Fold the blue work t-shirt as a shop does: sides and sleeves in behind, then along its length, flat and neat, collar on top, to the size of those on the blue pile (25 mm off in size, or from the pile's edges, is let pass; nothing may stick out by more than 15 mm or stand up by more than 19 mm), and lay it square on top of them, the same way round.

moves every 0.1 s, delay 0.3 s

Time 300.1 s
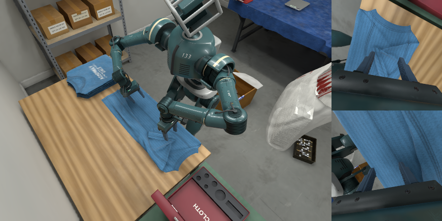C552 R460751466543590500414541469060e423700540 L508731390513598489435500424060e564658362

R499496495507488514500e496474462
R495495497507489514500e499472464
R492494498506491514500e501472469
R490494499506492515500e503472471
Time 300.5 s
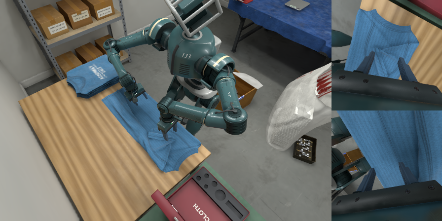C552 R464749461526595516417531454060e419691521 L508731390513598489435500424060e564658362

R488494499505493514500e505474474
R487493499505494513500e506475477
R486493500504495513500e505479481
R487493500503496512500e507480483
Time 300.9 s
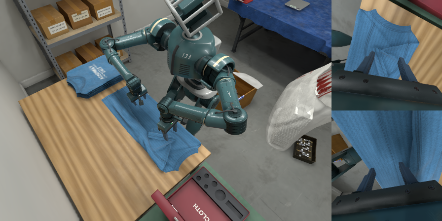C552 R460747461502596528419518444060e419679507 L508731390513598489435500424060e564658362

R489494500503496510500e506481486
R490494500503497508500e504486491
R491495500502498506500e504490493
R494496500501499505500e503492495
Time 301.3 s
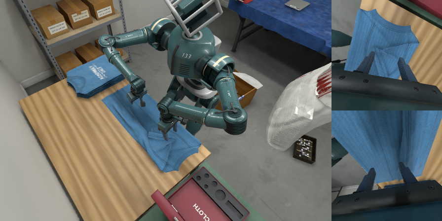C552 R455744460481592534421506439060e421669499 L508731390513598489435500424060e564658362

R497498500
hold
hold
hold
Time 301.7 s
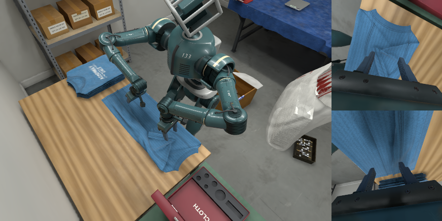C552 R451742460471589536423500436060e423664495 L508731390513598489435500424060e564658362

R500505500500500500540 L496513505502503502540
R500511499501500500540 L492525511505506505540
R500514499501500500540 L490530513506508505540
R500513500500500500538 L489530513505508506538
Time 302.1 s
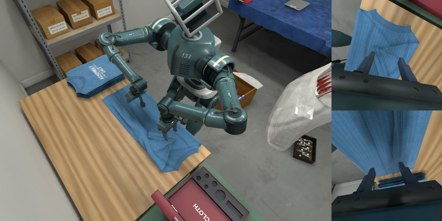C552 R451742460470589536423500436060e423664495 L508731390513599489435500424060e564658362

R500513500 L490530514505508506500
R500514499 L491529513505507505500
R500517499 L494526507503504503500
R499520500 L498523502
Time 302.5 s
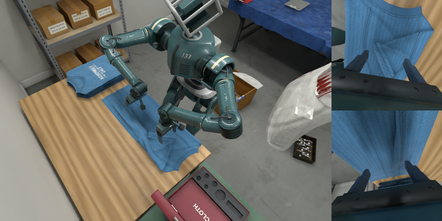C552 R451747460470588536423500436094e423667494 L504744396504600496427500432094e562664361

R500521501 L500522500e494507500
R500519500 L500521500
R500512500 L500513500
hold
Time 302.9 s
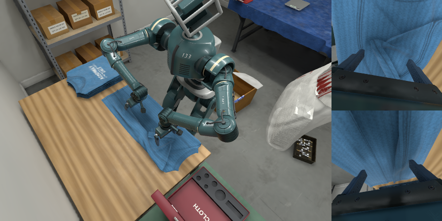C552 R450755460470588536423500436110e424672493 L502755399501600500423500436110e559671361

hold
hold
R500500499
R500501499 L500501500
R500502500 L500502500
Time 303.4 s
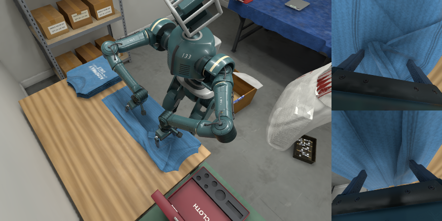C552 R450759460470588536423500436110e424675492 L502760399500600500423500436110e557673362

L500503500
R500502500
L500502500
R500502500 L500502500
R500502500 L500502500
